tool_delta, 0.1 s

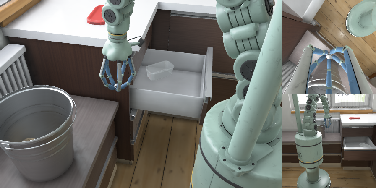R -83 598 775, -6 100 4, -42 1 -91, 19, tips 0 -15 190, 14 -5 191, 9 13 190, -10 13 191, -15 -5 191. Camera 1430, 0 63 77, 100 -1 0

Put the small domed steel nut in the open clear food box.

R525461516500502519485t500518492i476507489m483481489r515476487l528510487
